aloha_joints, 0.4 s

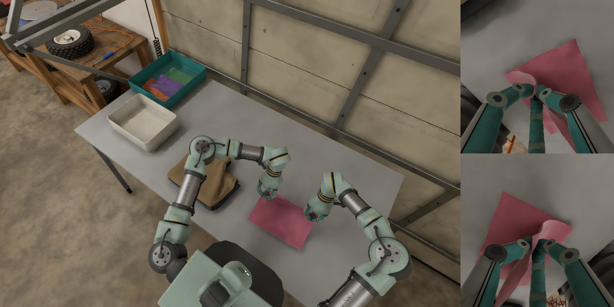R joints 116 19 -120 85 -83 95 23, 503 -107 932, -19 -1 -98, -98 -3 19, 0, tips 0 -11 148, 4 3 148, -5 4 148. L joints 106 24 -104 89 -99 106 30, 488 101 927, -19 -1 -98, 98 2 -19, 3, tips 0 5 149, 10 -8 148, -10 -7 148. Torso joints 272. Base. Camera 5 -57 1959, 45 33 -83, 58 -82 0
[1.857, 0.410, -1.816, 1.556, -1.725, 1.850, 0.522, 0.02, 0.000, 0.005, 0.149, 0.010, -0.008, 0.148, -0.010, -0.007, 0.148, 2.018, 0.330, -2.102, 1.478, -1.442, 1.658, 0.395, 0.00, 0.000, -0.011, 0.148, 0.004, 0.003, 0.148, -0.005, 0.004, 0.148, 0.272, 0.000, 0.000, 0.000]

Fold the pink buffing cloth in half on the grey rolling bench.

[1.766, 0.311, -1.889, 1.266, -1.683, 1.911, 0.288, 0.00, 0.000, -0.009, 0.142, -0.004, 0.002, 0.140, 0.004, 0.002, 0.140, 1.878, 0.222, -2.158, 1.178, -1.411, 1.775, 0.155, 0.00, 0.000, 0.002, 0.142, -0.011, -0.006, 0.138, 0.009, -0.005, 0.139, 0.272, 0.000, 0.000, 0.000]
